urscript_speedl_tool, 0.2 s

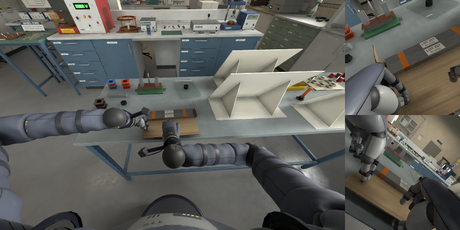R -27 492 318, -4 91 42, -8 -42 91, 19, tips 15 22 125, 15 69 125, 7 44 74, -10 40 66, -21 39 60. L -132 497 346, 31 95 -7, 9 -10 -99, 0, tips 14 -41 124, 17 -51 125, 7 -44 68, -10 -41 61, -21 -40 55. Base. Head 0 49. Camera 518, 0 75 66, 100 0 0

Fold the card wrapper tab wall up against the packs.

speedl(in_tool([0.003, 0.001, 0.000, 0.00, 0.00, 0.00]), a=5) # right
rq_move(212) # right
set_thumb([0.003, 0.006, -0.003]) # right
set_index([0.000, 0.000, 0.000]) # right
set_middle([0.000, 0.000, 0.000]) # right
set_ring([0.000, 0.000, 0.000]) # right
set_little([0.000, 0.000, 0.000]) # right
speedl(in_tool([-0.002, 0.000, 0.001, 0.00, 0.00, 0.00]), a=5) # left
rq_move(255) # left
set_thumb([0.006, -0.060, -0.034]) # left
set_index([0.013, 0.057, -0.037]) # left
set_middle([0.000, 0.000, -0.016]) # left
set_ring([0.001, -0.004, -0.007]) # left
set_little([-0.004, -0.003, -0.006]) # left
set_base([0.000, 0.000, 0.00])
set_head([0.00, 0.00])
